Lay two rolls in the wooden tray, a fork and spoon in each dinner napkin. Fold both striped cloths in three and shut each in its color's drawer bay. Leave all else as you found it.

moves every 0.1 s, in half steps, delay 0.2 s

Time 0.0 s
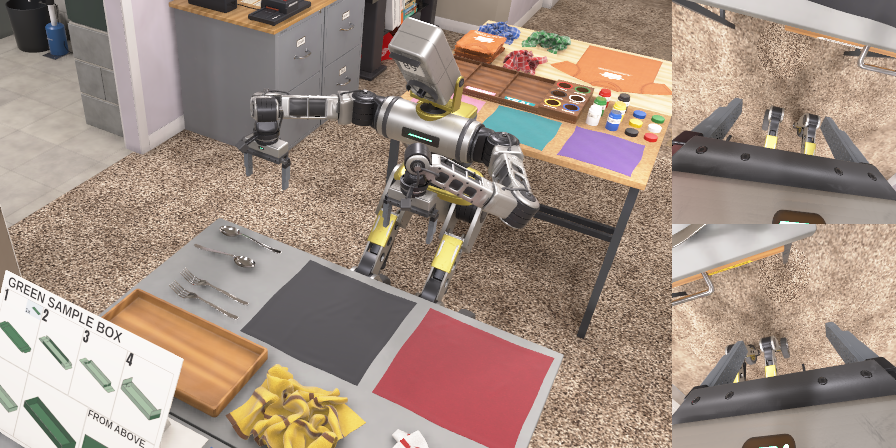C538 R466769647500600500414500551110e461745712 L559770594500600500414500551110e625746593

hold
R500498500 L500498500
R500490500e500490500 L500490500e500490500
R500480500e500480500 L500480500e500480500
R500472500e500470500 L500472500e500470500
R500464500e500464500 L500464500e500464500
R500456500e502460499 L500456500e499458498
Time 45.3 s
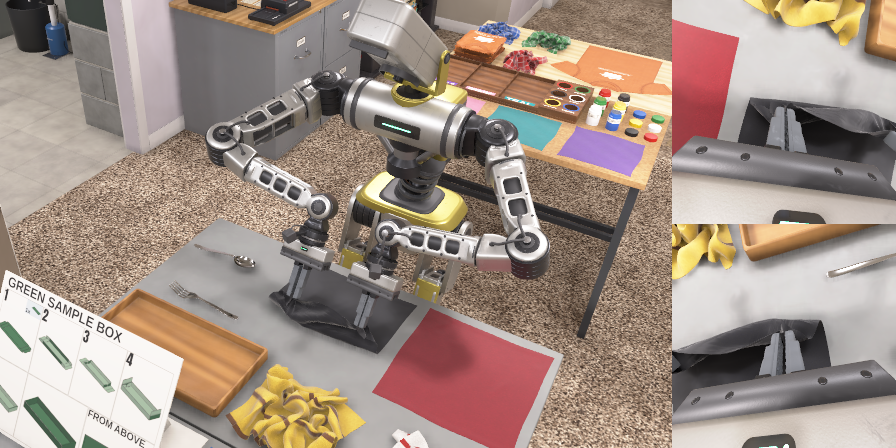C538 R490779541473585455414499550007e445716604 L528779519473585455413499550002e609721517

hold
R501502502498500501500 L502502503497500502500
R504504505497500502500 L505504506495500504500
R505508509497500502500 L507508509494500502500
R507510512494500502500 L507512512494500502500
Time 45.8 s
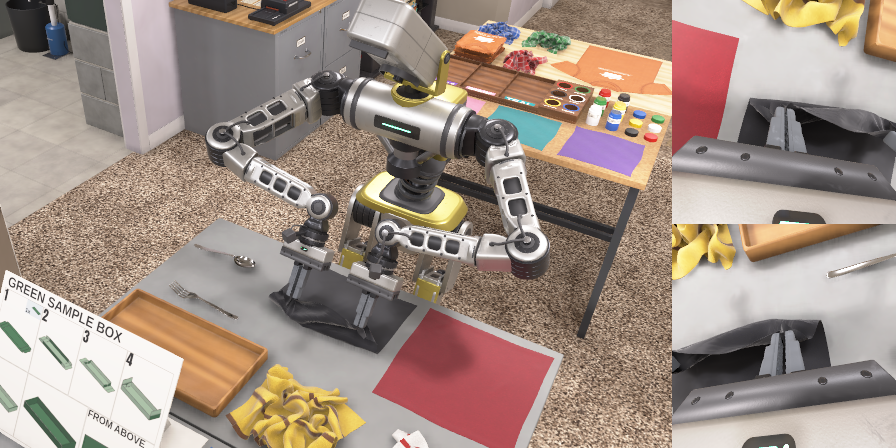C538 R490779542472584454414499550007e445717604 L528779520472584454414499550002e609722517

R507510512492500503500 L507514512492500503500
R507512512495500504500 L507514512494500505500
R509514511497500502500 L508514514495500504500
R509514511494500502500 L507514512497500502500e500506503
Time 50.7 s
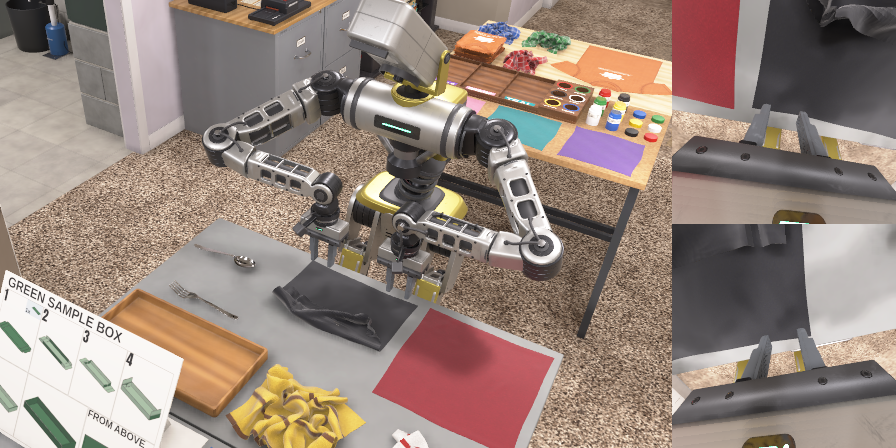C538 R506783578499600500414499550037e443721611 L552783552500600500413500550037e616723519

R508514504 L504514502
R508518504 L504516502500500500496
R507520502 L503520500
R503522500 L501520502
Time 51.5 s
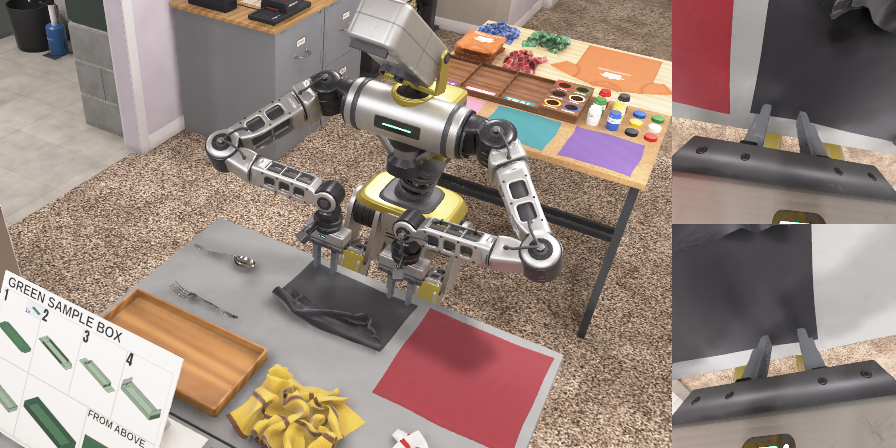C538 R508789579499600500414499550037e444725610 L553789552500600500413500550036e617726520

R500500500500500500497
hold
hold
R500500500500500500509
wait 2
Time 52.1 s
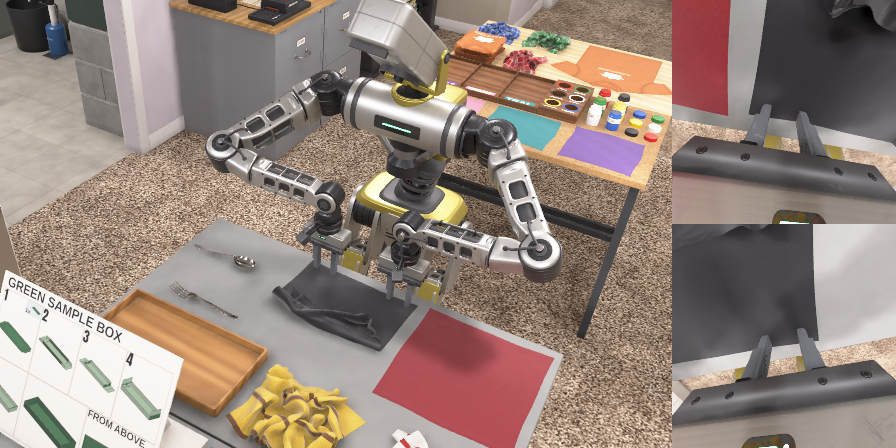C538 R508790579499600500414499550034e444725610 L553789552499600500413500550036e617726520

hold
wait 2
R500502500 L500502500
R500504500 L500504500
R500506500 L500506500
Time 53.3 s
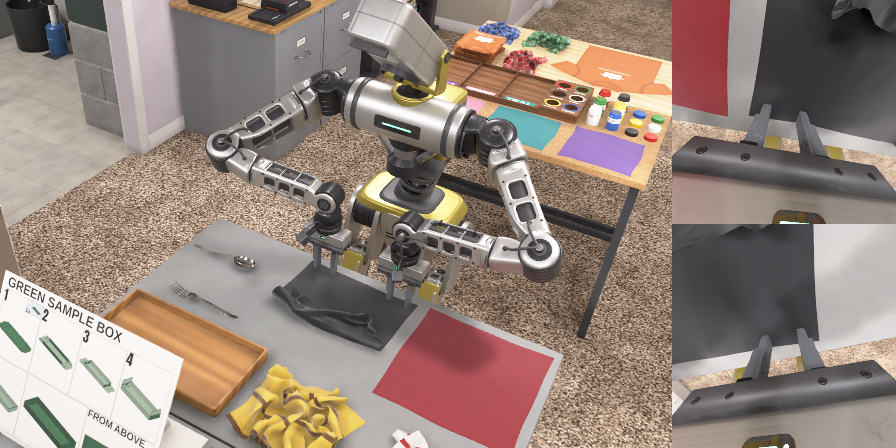C538 R508790579500600500414500550036e444725611 L553790552500600500413500550036e617727520

L497504502
R503504498502500499497 L497506502500500500495
R503506498 L497506502
R503506498500500500494 L497504502500500500496
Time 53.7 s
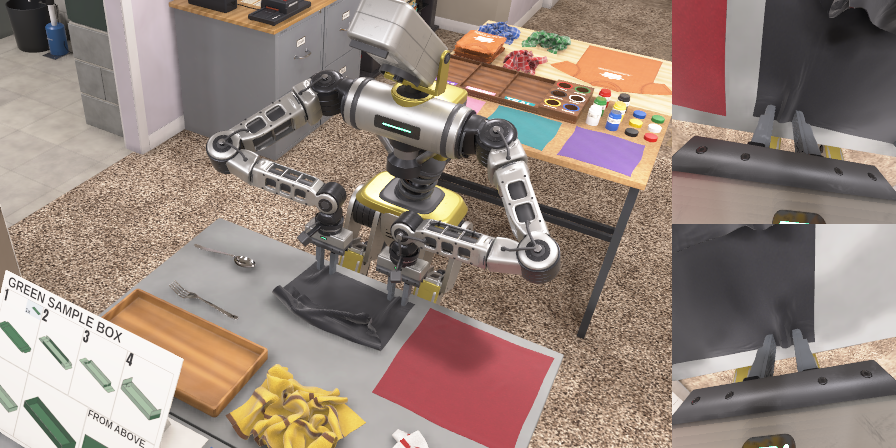C538 R509790579500600500413500550022e445725610 L552790553500600500413500550021e616727520

R504504499 L497504502
R504506499500500500496 L497506502500500500495
R504506499 L495506504
R504506499500500500497 L497506502500500500497
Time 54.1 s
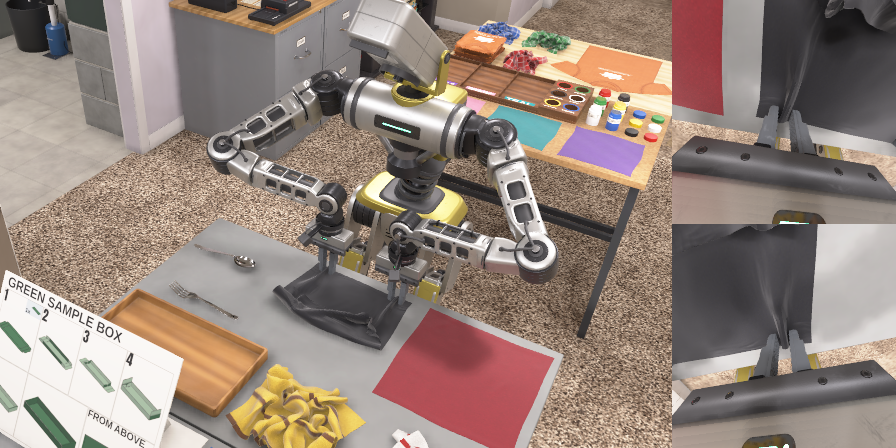C538 R510790578500600500413500550013e445726609 L551790553500600500413500550013e615727520

R503504498 L497504502
R503506498500500500497 L497506502500500500497
R506506498 L495506504
R506506498 L495504504
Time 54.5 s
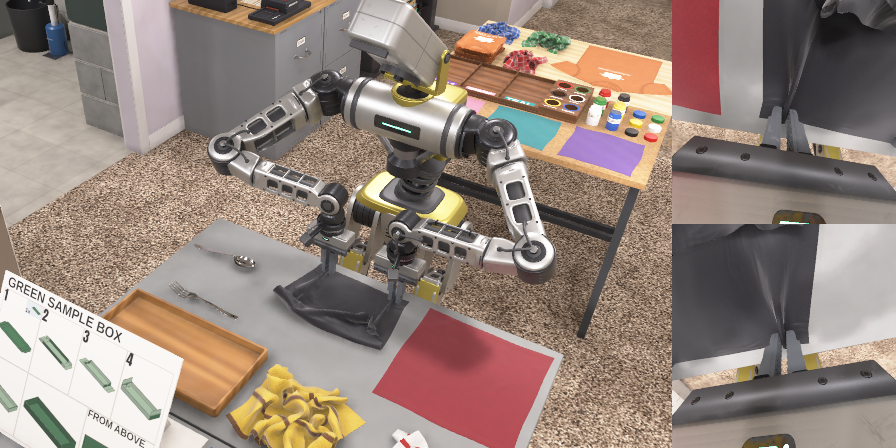C538 R511790578500600500413500550007e446726608 L551790554500600499414500550007e614728520

hold
R503504498 L497506502
hold
R502506499
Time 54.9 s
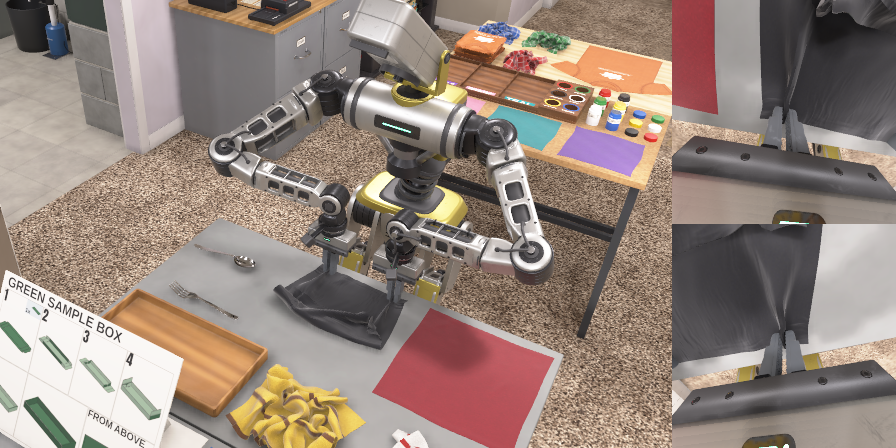C538 R511790577500600500413500550007e447726607 L550790554500600499414500550007e613728520

hold
L500504500
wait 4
R499496498 L498494497
R499484496 L496482495
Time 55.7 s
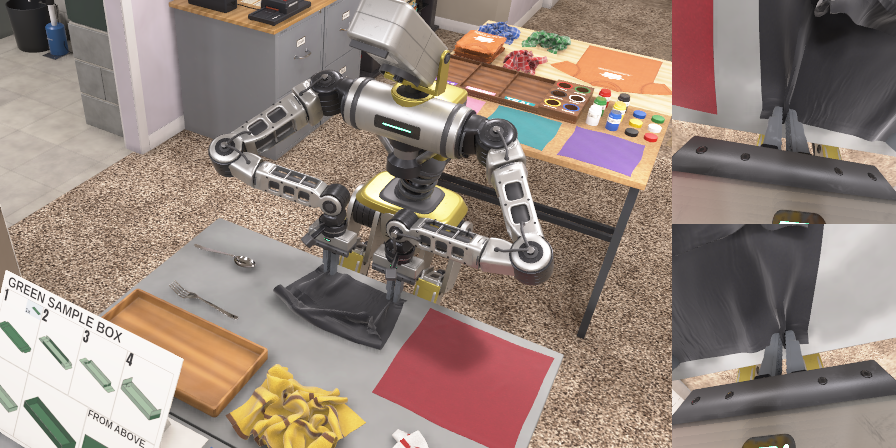C538 R512790577500600500413500550007e447726607 L550790554500600499414500550007e613728520

R497468492 L494466492
R494458489 L493456488
R490454485 L489454483
R489456480 L488456482
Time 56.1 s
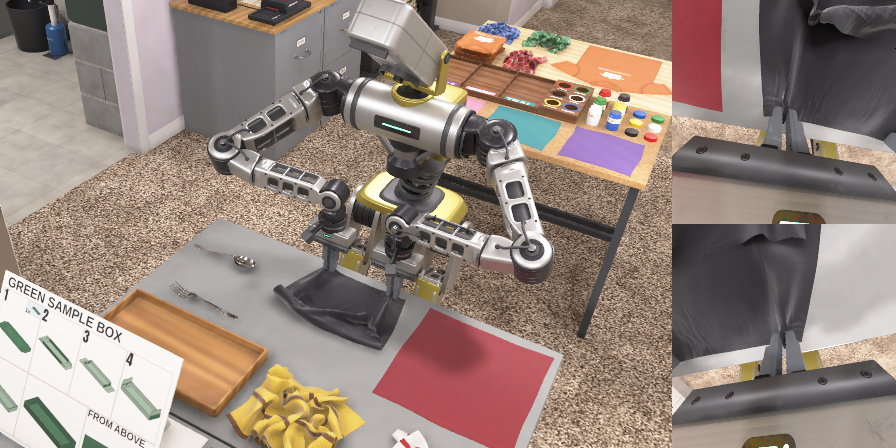C538 R511783576500600500413500550007e446723606 L549783552500600500414500550007e612725518

R487458477 L485456478
R485458474 L486458476
R482460474 L485462474
R480464472 L484464470
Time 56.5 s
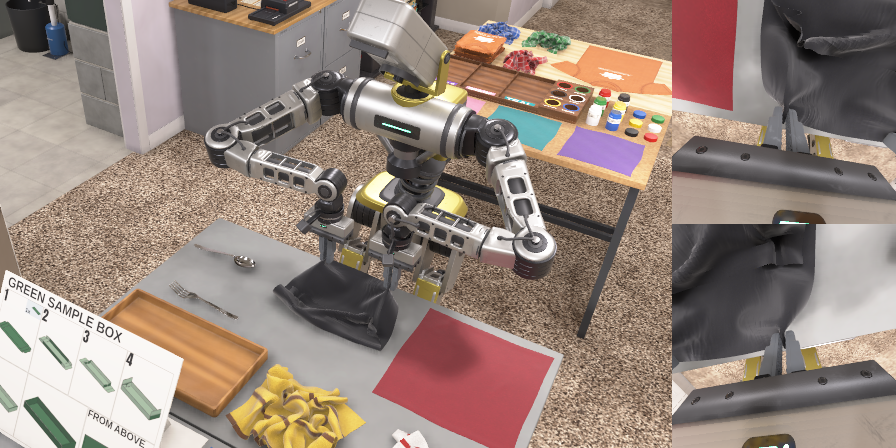C538 R508774571500600500413500550007e444717605 L546773548500600500414500550007e611720517

R481466469 L481466466
R482466468 L481468466
R480468465 L480470465
R477474462 L479474463
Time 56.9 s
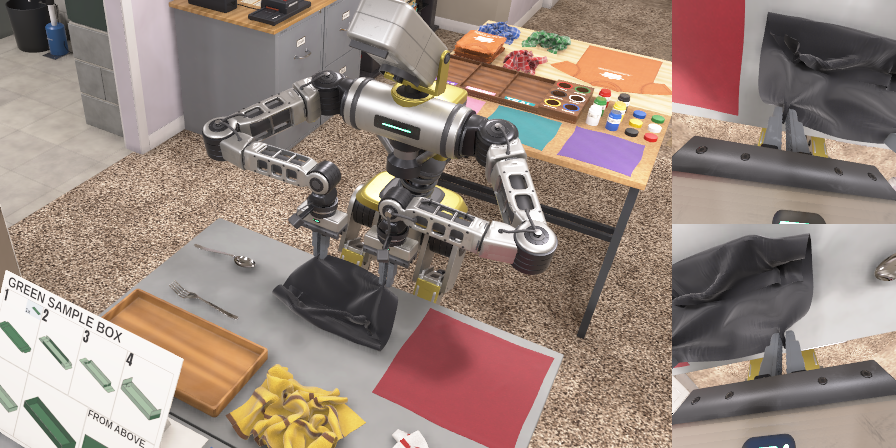C538 R504766564500600500413500550007e444712604 L542765541500600500414500550007e609716515

R476484460 L476482460e491482495
R475492459 L475492459
R474496457 L474498457
R474502457 L474502457
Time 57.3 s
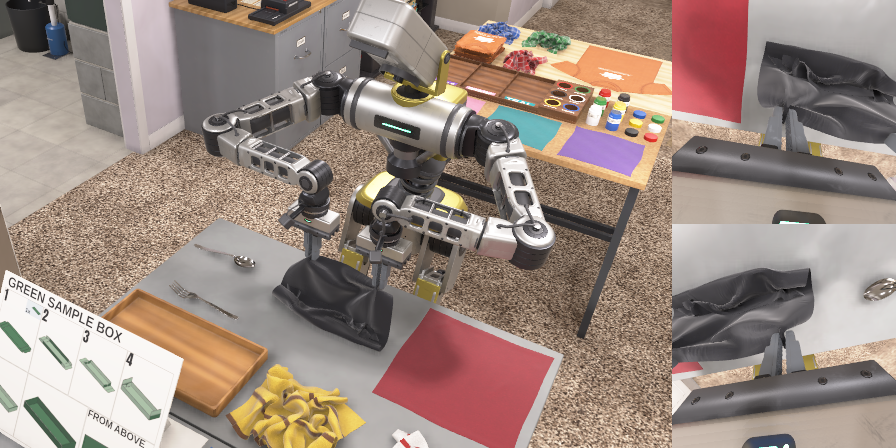C538 R498762555500600500413500550007e444709603 L537761532500600500414500550007e606712514

R474506457 L474506457
R475508456 L475508456
R475510456 L475510456
R475514459 L475512459
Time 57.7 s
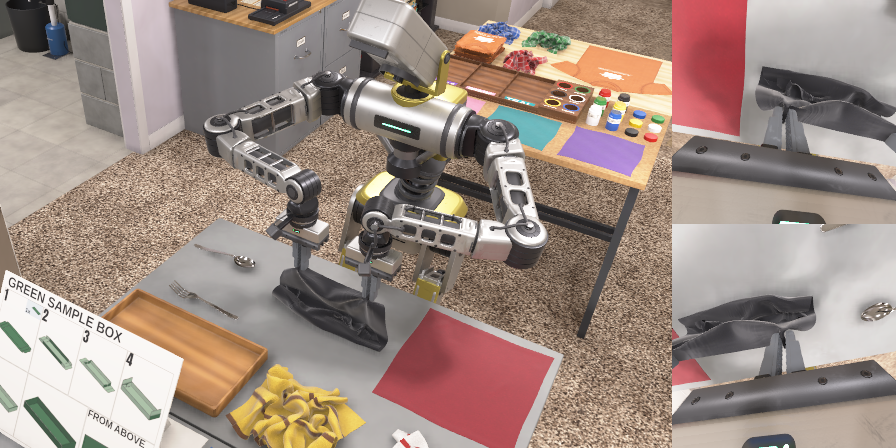C538 R493763546500600500413500550007e446709600 L531762522500600500414500550007e602712514

R476522463 L476520463
R477528465 L478528466
R481532466 L480534468
R485536471 L482536471
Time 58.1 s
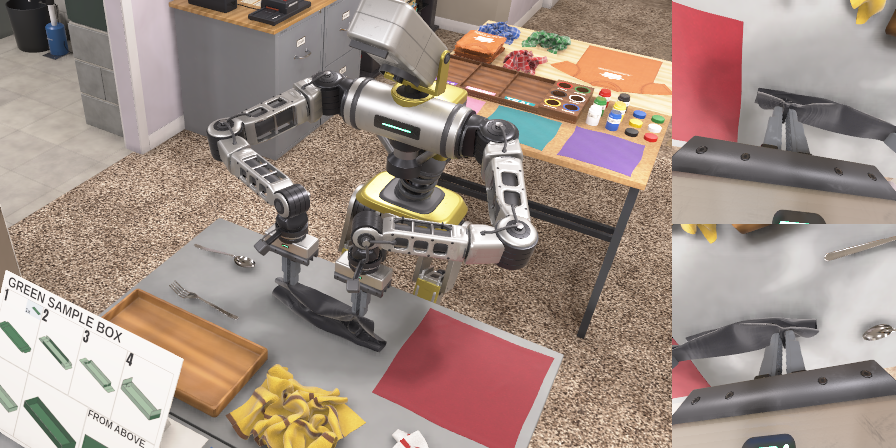C538 R487767537500600500413500550007e448711598 L526767514500600500414500550007e598714515

R488532479 L488530479
R490522485 L492522486
R494510492 L495512491
R499504498
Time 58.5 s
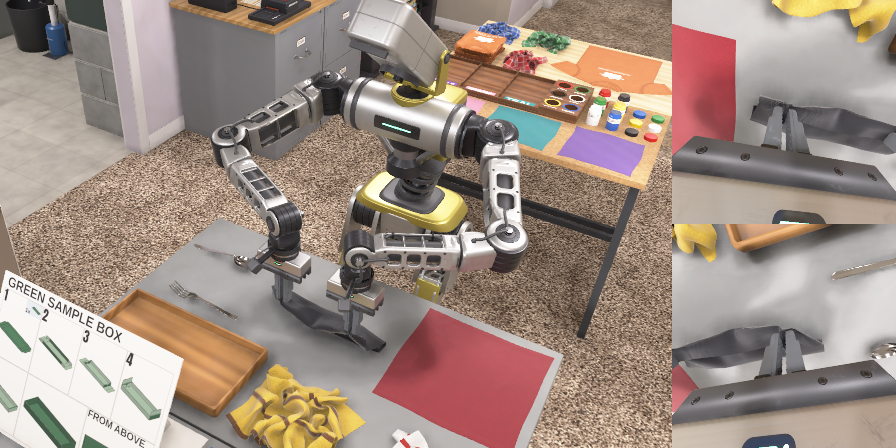C538 R485774532500600500413500550007e451713595 L523773509500600500414500550007e594716515

hold
hold
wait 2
R499502498504500499500 L499504498504500499500
R496508495506500498500 L498508494508500497500
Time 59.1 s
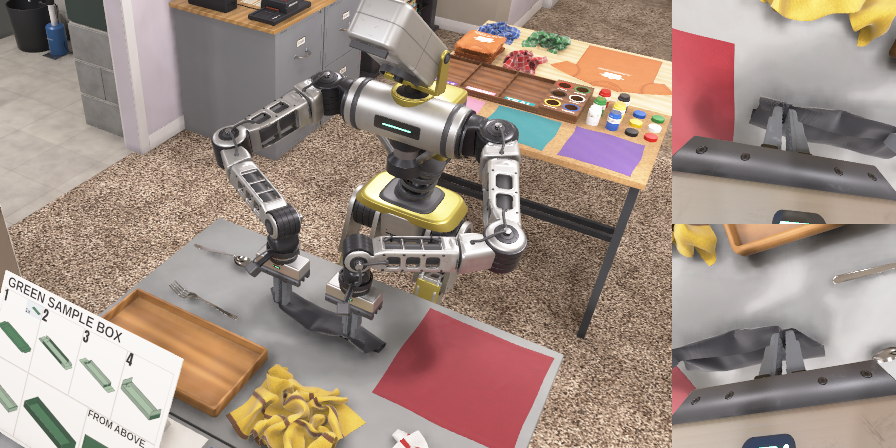C538 R484774532500600500413500550007e451714595 L522774508500600500414500550007e594717515

R494514492509500495500 L494514489508500494500
R493516491511500494500 L493516488509500493500
R493518491511500491500 L496518488512500493500
R494518492512500493500 L497520490512500493500
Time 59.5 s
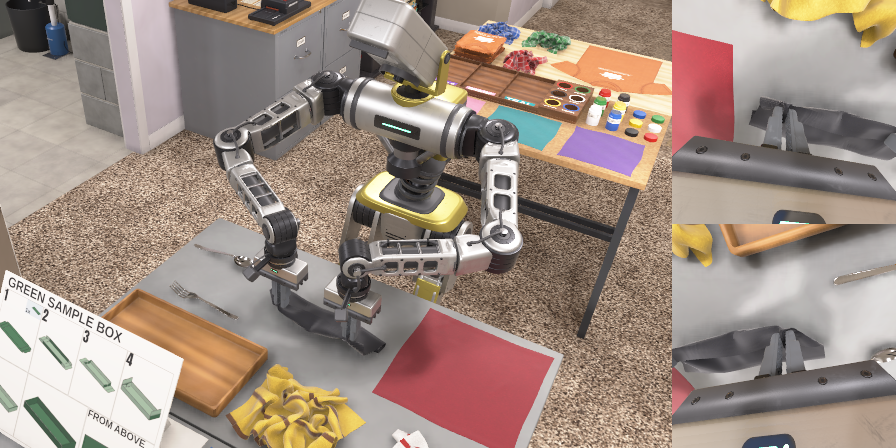C538 R483776531502600505413499550007e453715593 L522776507503600505414500550007e590718516

R494520492512500493500 L497522492512500493500
R495520494512500493500 L497522492512500493500
R495520497512500493500 L498522494512500493500
R495522497511500494500 L499522496511500494500
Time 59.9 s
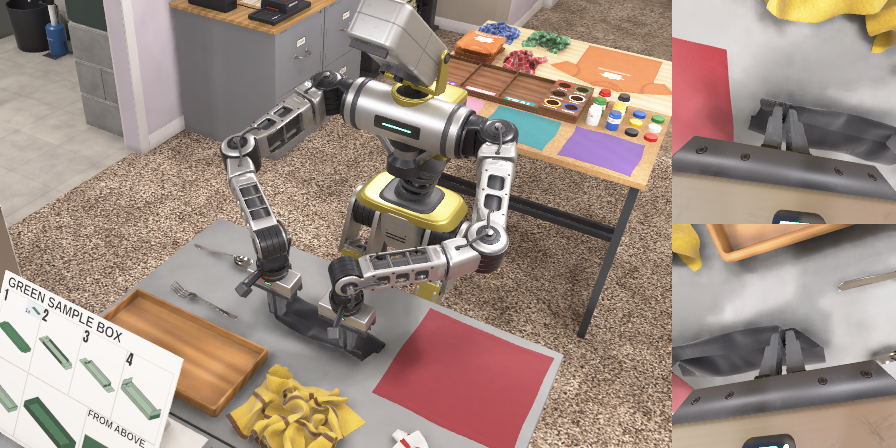C538 R482780529508599515413500550007e458717589 L521780505509599515414500550007e584719518

R496524495511500494500 L499524496511500494500
R498522497511500494500 L499522496509500493500
R499518498508500494500 L500518497508500494500
R498514501505500496500 L502512499505500496500
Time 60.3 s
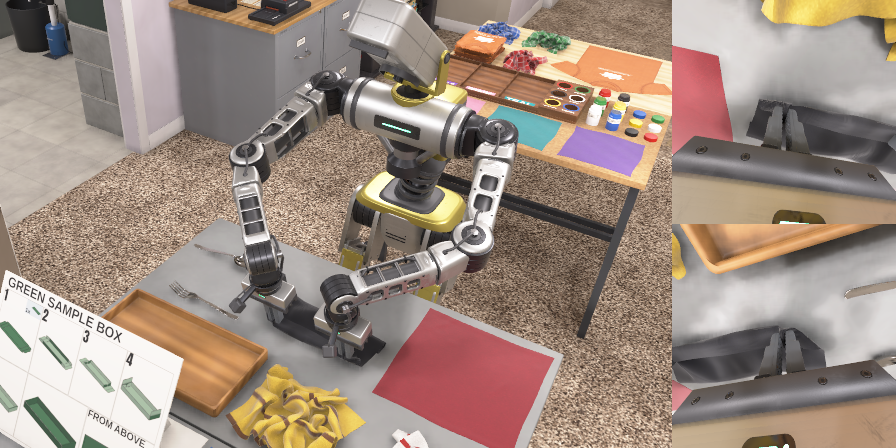C538 R481785528513596523413500550007e465719585 L521786504514596524414500550007e577721521

hold
hold
hold
hold
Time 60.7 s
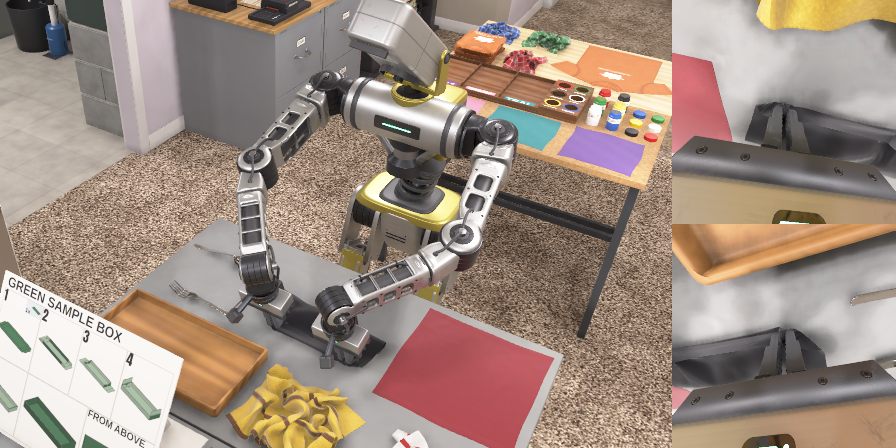C538 R481788528516595527413500550007e467720584 L521788503516595527414500550007e575722522

hold
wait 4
R497500500500500500503 L500502497502500499503
L502502496
R496500501500500500507 L502500496500500500507
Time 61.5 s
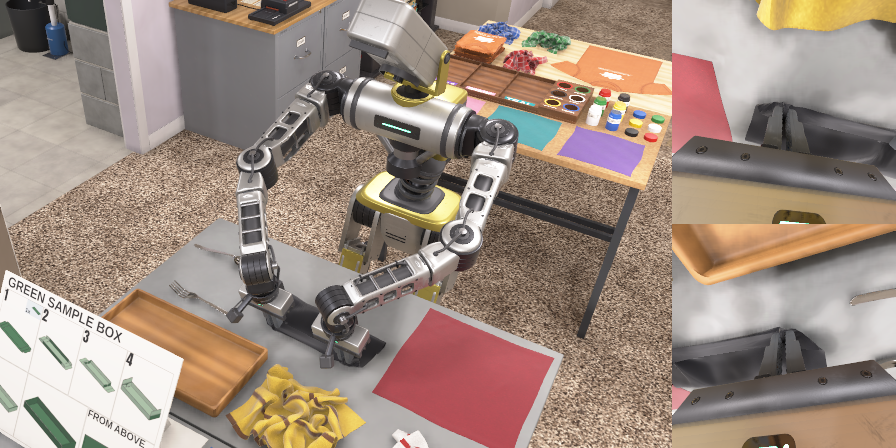C538 R481788528516595526413500550010e467720584 L521788503516595527413501550010e574722522

R496500501
R496500501500500500507 L502500496500500500507
R496500501 L503500495
R496500501500500500504 L503500498500500500504
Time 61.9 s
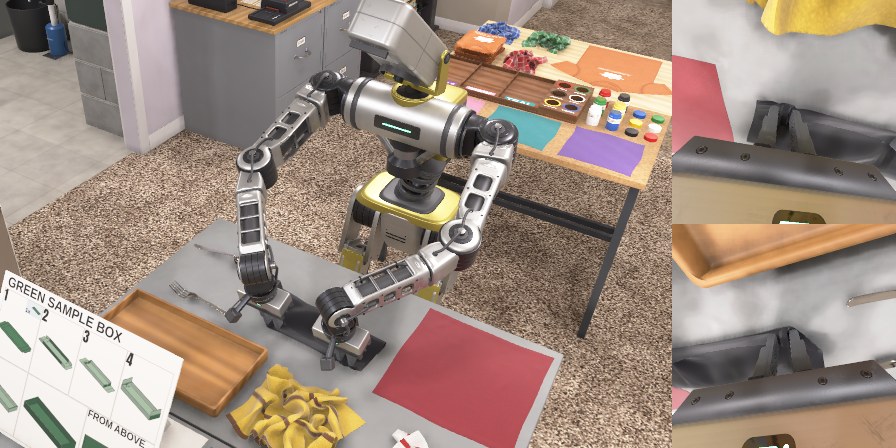C538 R480788528516595526413500550024e466720584 L521788502516595527414501550024e574722522

R496500501 L503500498
hold
L502500499
hold
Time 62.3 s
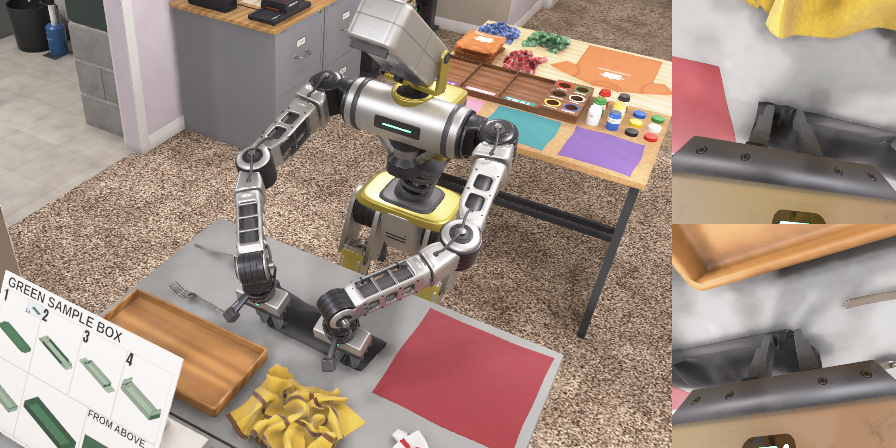C538 R479788528516595526413500550028e466720584 L522788502516595527414501550028e574722522

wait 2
R496486498500500500505 L498486494500500500503
R493468495500500500508 L497470490500500500506
R491454495500502500500 L501450489498500501500e513470487
R492450499500504503506 L511440489497500502500e529466479
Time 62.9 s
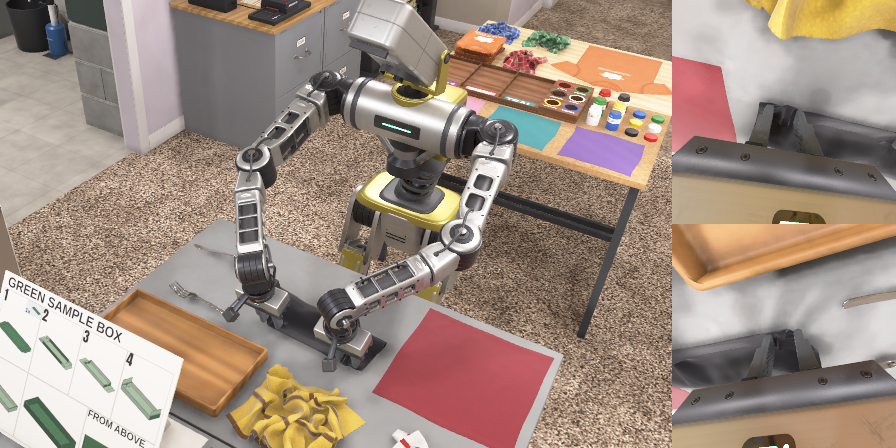C538 R478785528516595526413500550036e465718584 L522786501516595527413501550034e574720522

R495458504493510508500 L525438490492500506500
R499468508489518511503 L536444494488500507500
R501478512488524514500 L540452496485500510500
R503482510486526514504 L540460499485500510500
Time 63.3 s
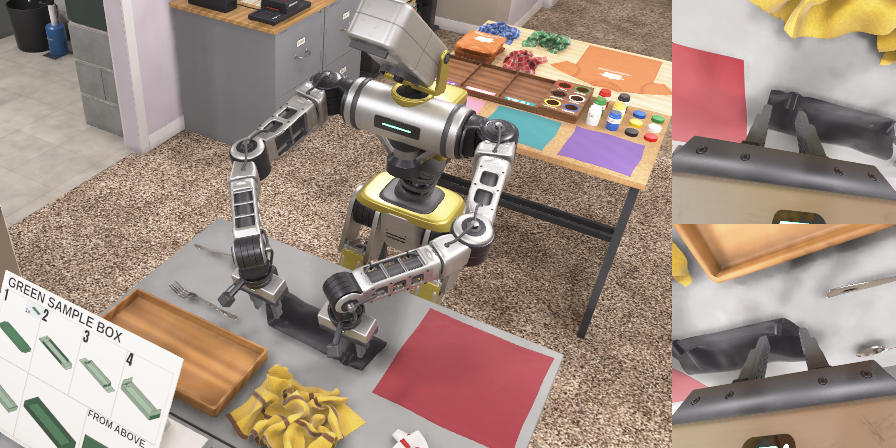C538 R477776528513597522417499555045e459714588 L525773499513597522414500550034e586714516

R503486510486526514500 L540468499485500510500
R501488512487528513500 L538472500485500510500
R503490510487528510500 L540474502486500508500
R505488509489528509506 L542474502488500507500
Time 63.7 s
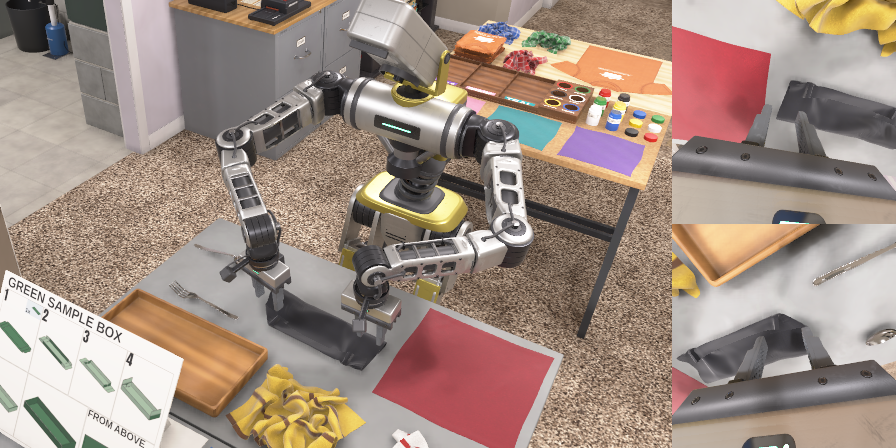C538 R477772531505599510429497571049e452712594 L534765498506599510414500550034e602711514

R506488511491530507500 L544474504491500505500
R506488511494532505503 L544476504495500504504
R504488512497532502500 L545476505
R506486511500532500503 L545476508500500500500
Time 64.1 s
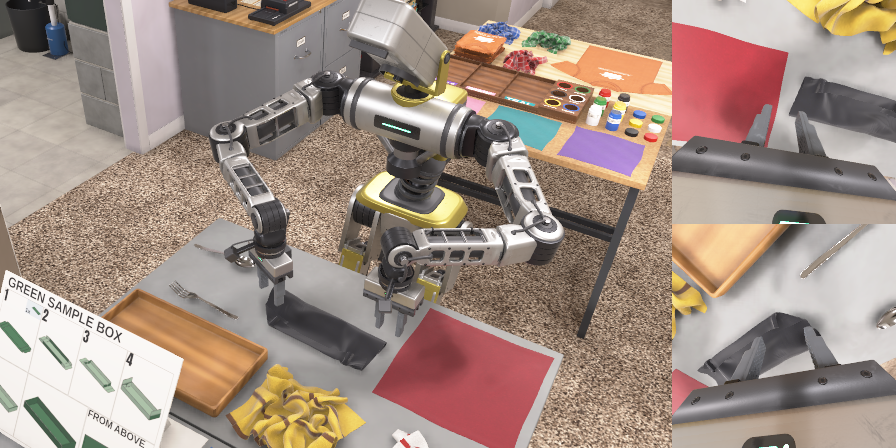C538 R479769533500600501447499585058e448711598 L544759499501600501413500550034e615709515

R506486511500532500500 L543478509
R506488511500532500503 L543480509500500500506e541484511
R506490511500534500500 L543480512
R509490511500534500503 L541482513500500500506
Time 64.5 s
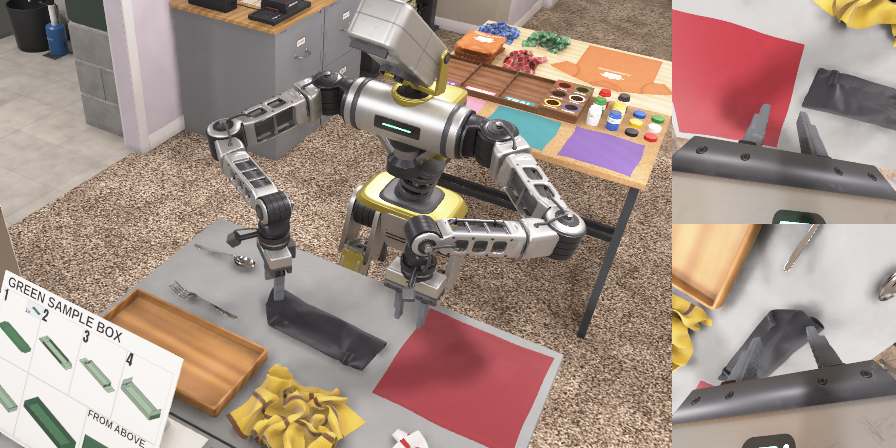C538 R480766535499600500470500595064e447710599 L553754501500600500413500550044e625706517

R509490511500532500500 L540484515
R506490511500532500500 L540486515502500499506
R506492511500532500500 L540488515
R506494511500530500503 L538490516500500500504
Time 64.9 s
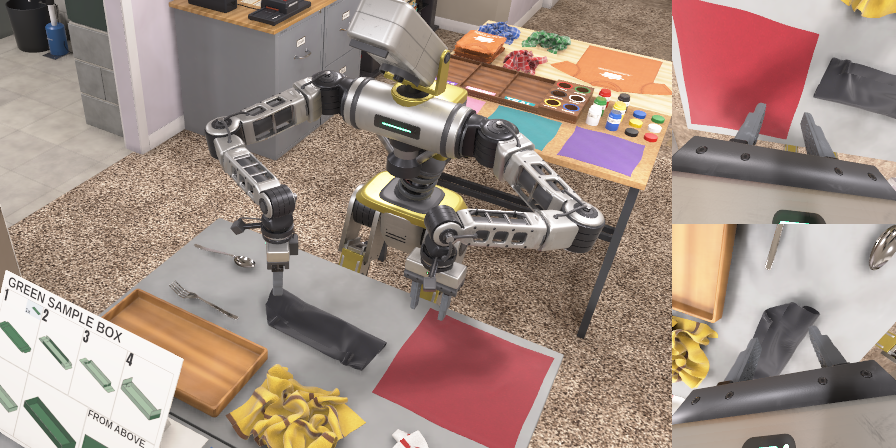C538 R481764538499600500495500600067e446710601 L563750504499600500413499550056e633704520

R505496509502526499500 L531494514
R504498505502518499500 L521496511
R501500502500510500500 L509498505
L503500500
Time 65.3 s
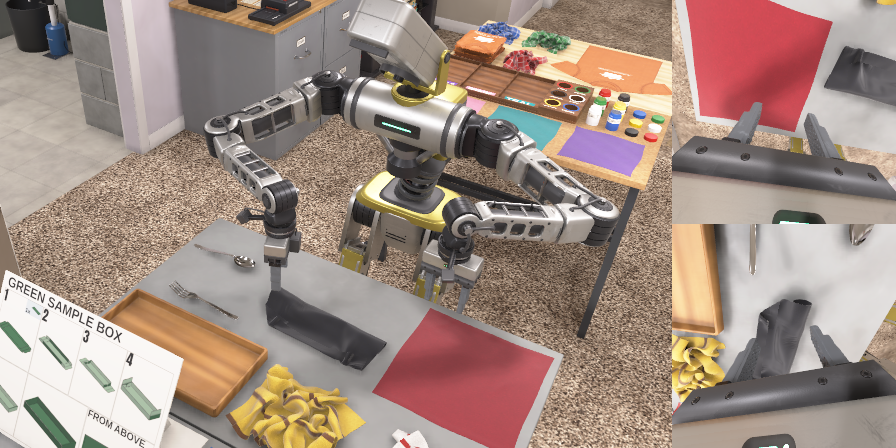C538 R482763540500600501517499599070e445710601 L570748507499600500414499550060e640703524

R500500500
hold
R503500500
R515500496500506500500
R531502491500514500503
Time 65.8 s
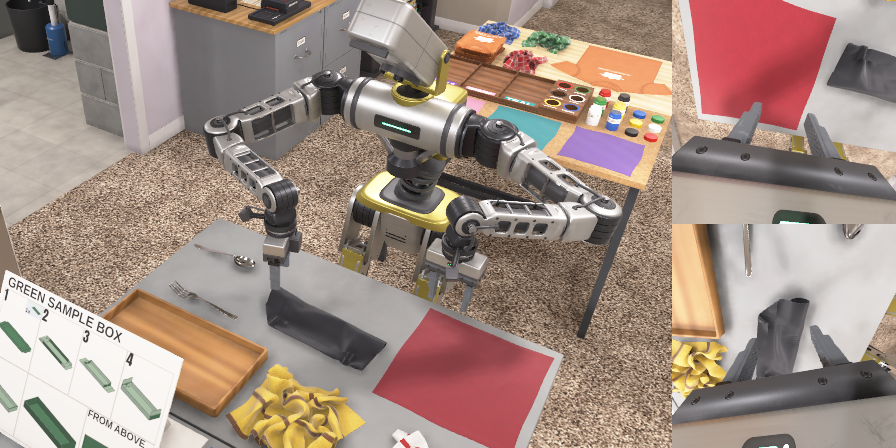C538 R483763540500600501519500598070e445710601 L571748507500600500413500550060e640703524

R547510486500520500500
R559518484500524500495
R562526482500526500500
R560532483500526500500
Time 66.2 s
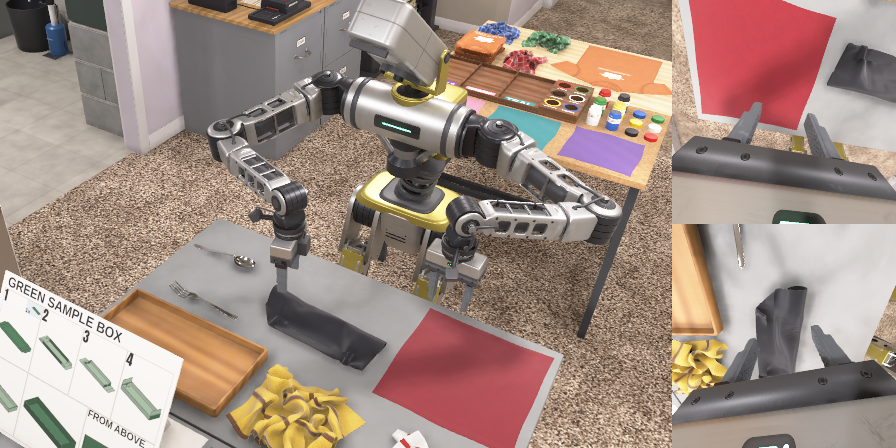C538 R491764538500600501531499595073e450712595 L571748507500600500413500550060e640703524

R554538485500522500500
R546546487498516501500
R535554490497510500500
R523560494499506498500
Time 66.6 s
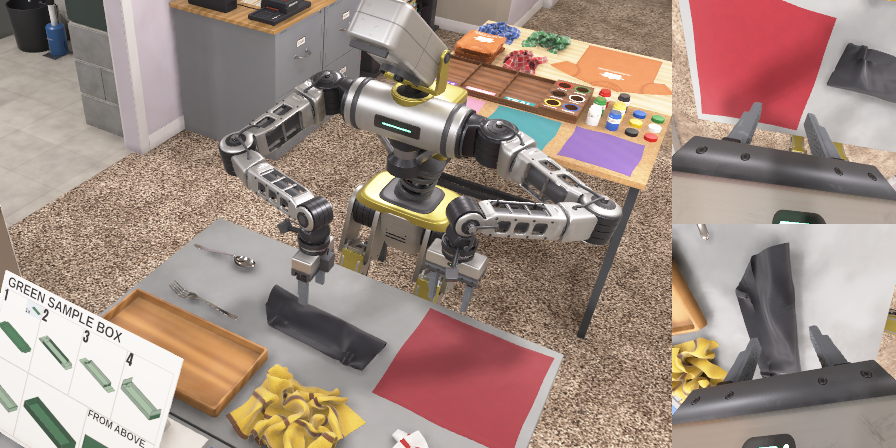C538 R503772534500600501547499588068e459717589 L571748507500600500413500550060e640703524

R510552497500504500500
R504538499
R500522500
hold
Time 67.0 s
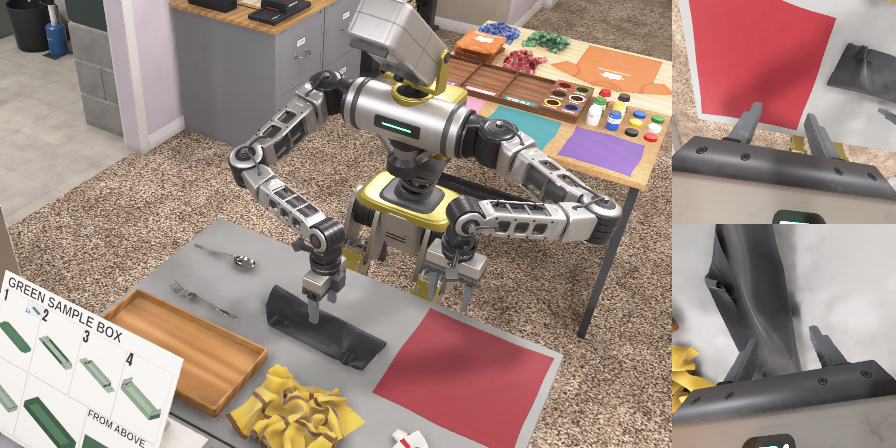C538 R508784533500600501551500586068e462722588 L571748507500600500413500550060e640703524

hold
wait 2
R500502500
R500506500
R500510500
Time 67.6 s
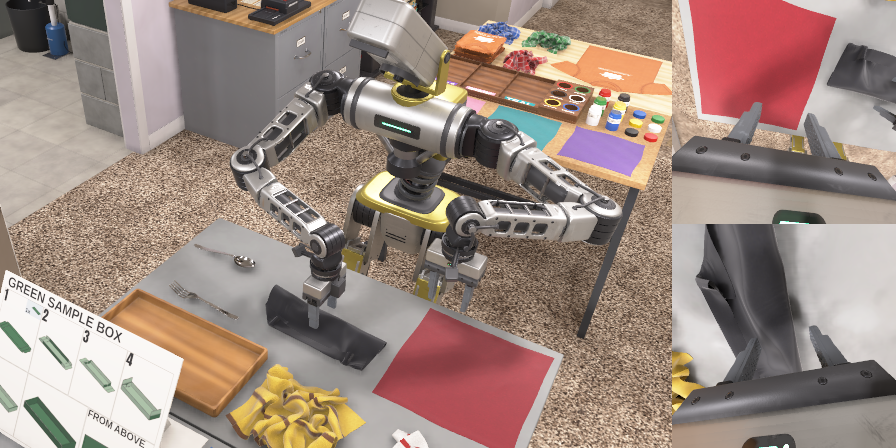C538 R507786533500600500551500586068e462723588 L571748507500600500413500550060e640703524

R500510500
R500510500
R501508502
R501506502
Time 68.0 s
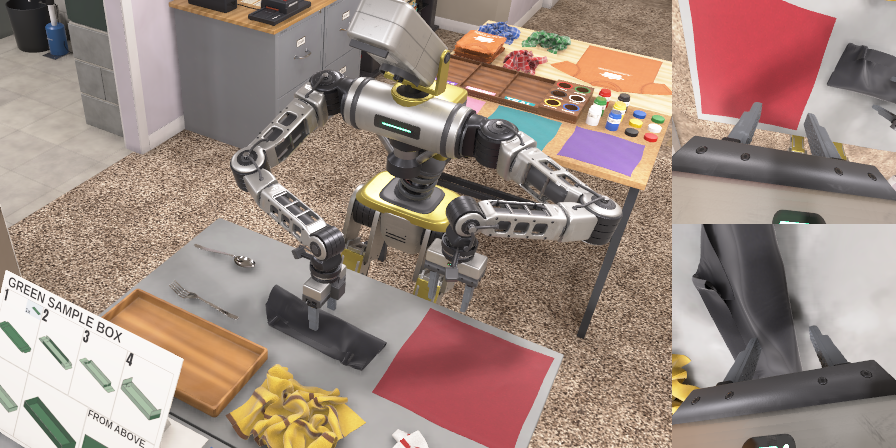C538 R507787533500600500551500586068e463724588 L571748507500600500413500550060e640703524

R500504500
hold
hold
hold
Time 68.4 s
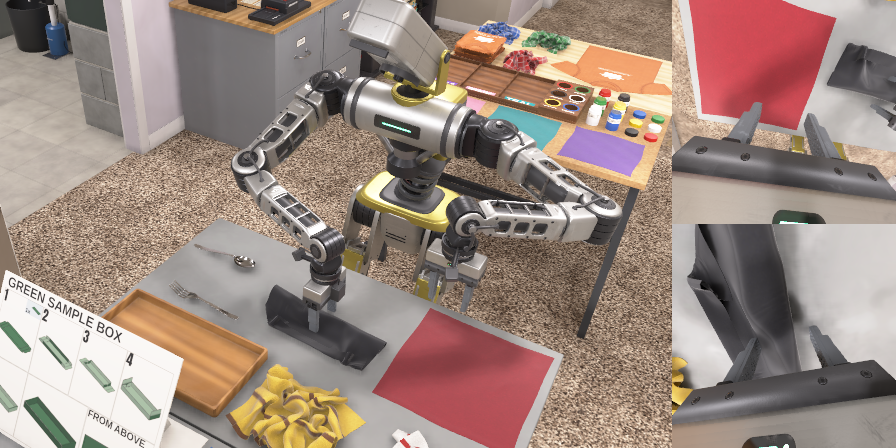C538 R507789533500600500551500586068e463724588 L571748507500600500413500550060e640703524

hold
hold
R500500500500500500491
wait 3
R500500500500500500492
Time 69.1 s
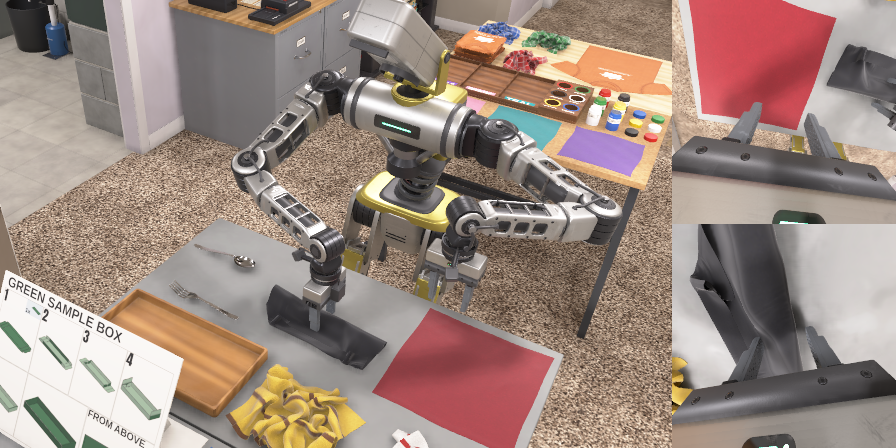C538 R508789533500600500551500586059e463724588 L571748507500600500413500550060e640703524

hold
hold
hold
R500500500500500500491
hold
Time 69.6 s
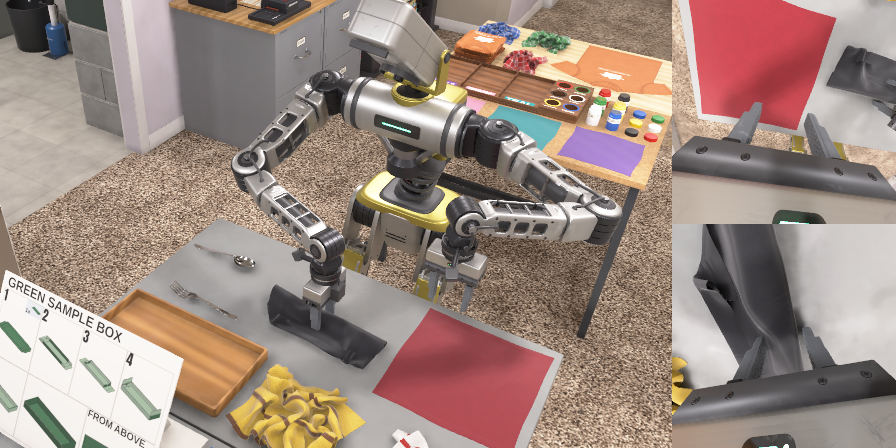C538 R508789533500600500551500586051e463724588 L571748507500600500413500550060e640703524

hold
hold
R500500500500500500490
R500500500500500500490
hold
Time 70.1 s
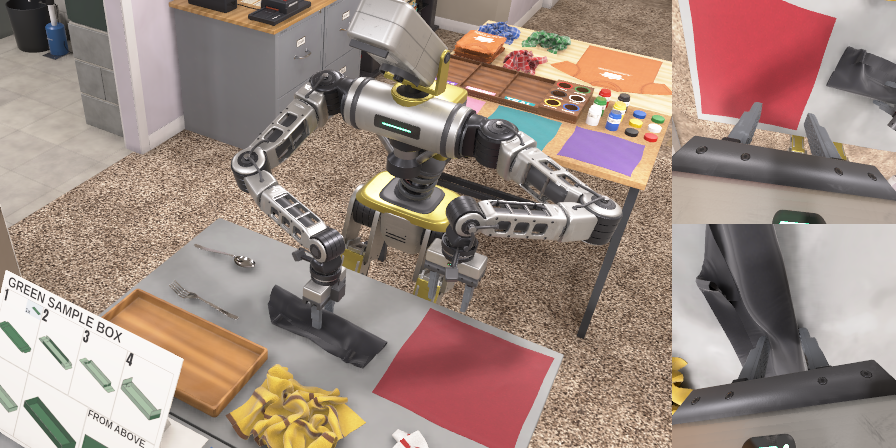C538 R508789533500600500551500586033e463724588 L571748507500600500413500550060e640703524

hold
R500500500500500500490
R500500500500500500490
R500500500500500500503
hold
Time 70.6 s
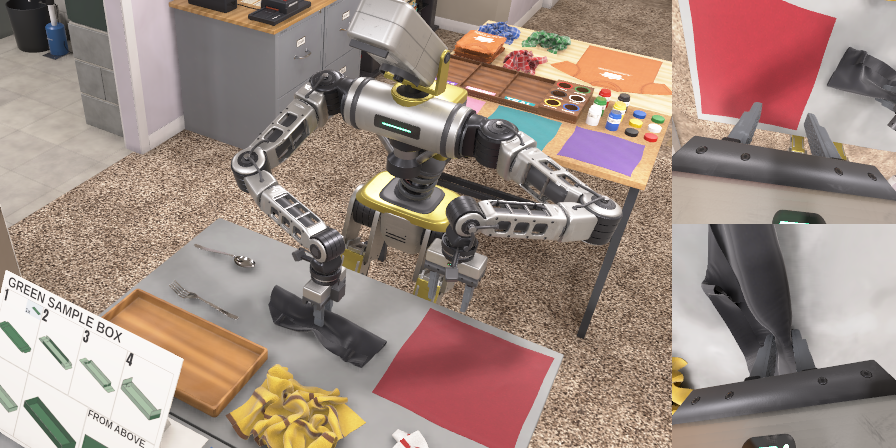C538 R508789533500600500551500586022e463724588 L571748507500600500413500550060e640703524

R500500500500500500490
R500500500500500500490
hold
hold
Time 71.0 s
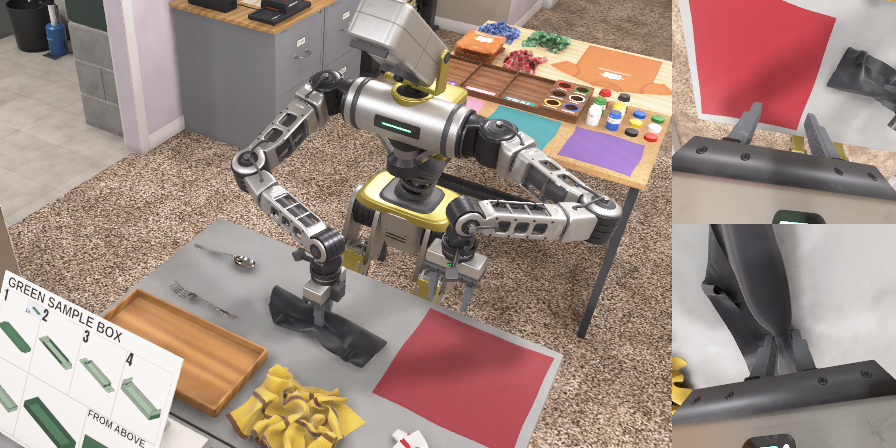C538 R508789533500600500551500586016e463724588 L571748507500600500413500550060e640703524

R500500500500500500492
R500500500500500500492
hold
hold
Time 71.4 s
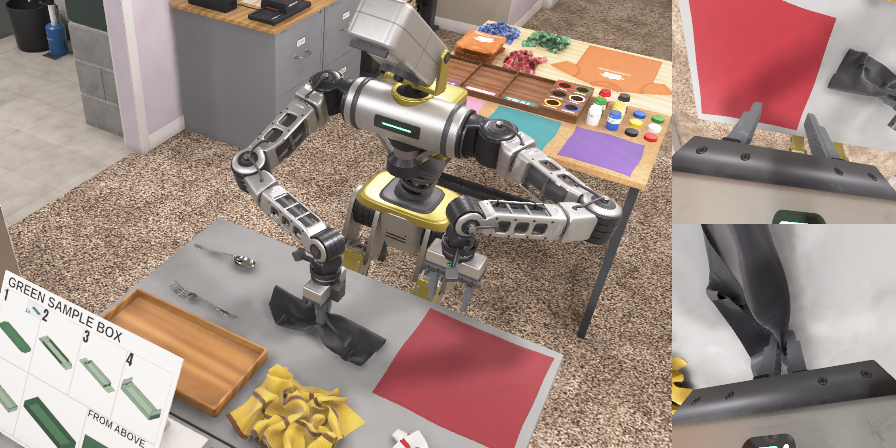C538 R508789533500600500551500586009e463724588 L571748507500600500413500550060e640703524

hold
hold
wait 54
R500492500
R499480498
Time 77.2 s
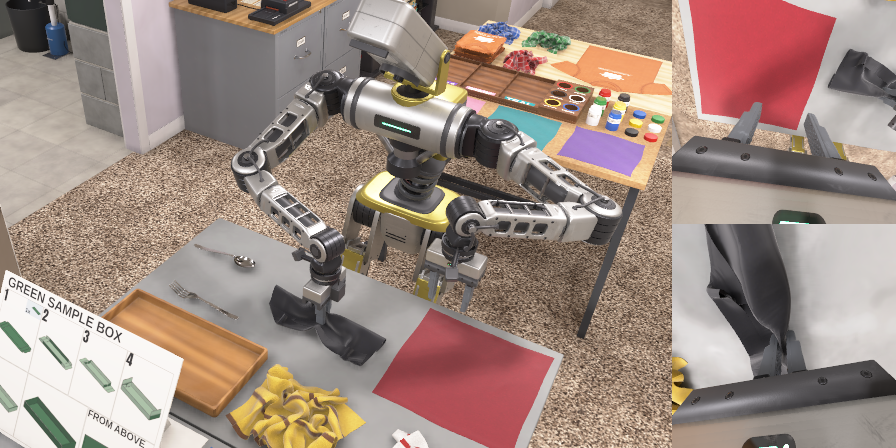C538 R508789533500600500551500586009e463724588 L571748507500600500413500550060e640703524

R496468495
R496460495
R495456494
R494456492
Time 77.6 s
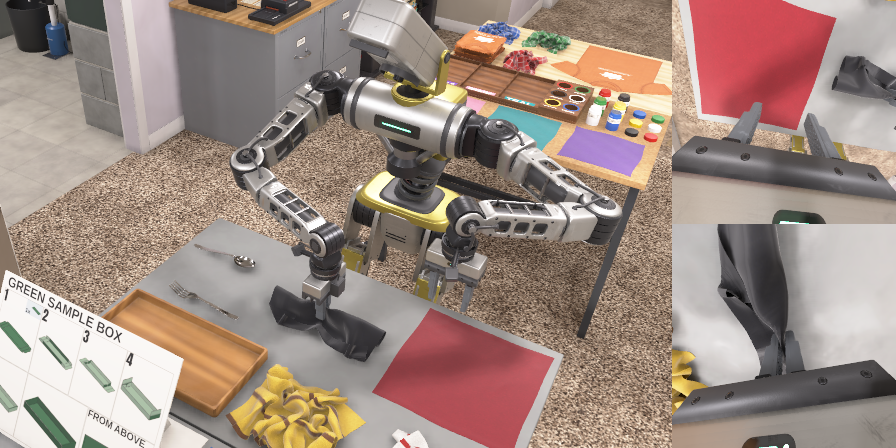C538 R507782532500600500551500586006e462721588 L571748507500600500413500550060e640703524

R494458492
R494458492500500500495
R491458492
R489460493
